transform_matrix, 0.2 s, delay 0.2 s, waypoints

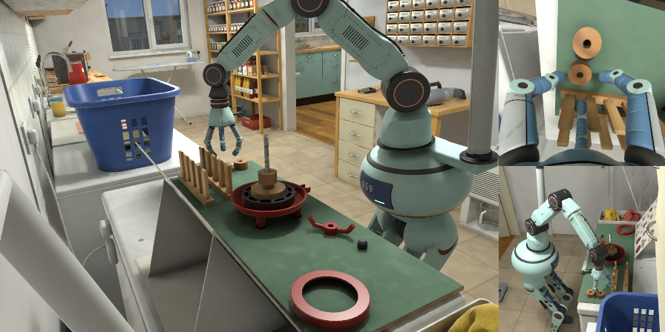R 453 -284 86, 0 1 -100, 24 97 0, 60, tips 0 -38 146, 33 19 147, -33 19 147. Base. Camera 809 881 473, -33 -88 -34, -93 37 -6
matrix: -0.970 0.243 -0.004 0.453 0.243 0.970 0.006 -0.284 0.006 0.005 -1.000 0.086; gripper: 0.060; thumb: 0.000 -0.038 0.146; index: 0.033 0.019 0.147; middle: -0.033 0.019 0.147
base: 0.000 0.000 0.000

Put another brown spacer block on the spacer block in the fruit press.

matrix: -0.970 0.245 0.000 0.453 0.245 0.970 -0.002 -0.288 -0.001 -0.002 -1.000 0.064; gripper: 0.061; index: 0.034 0.019 0.147
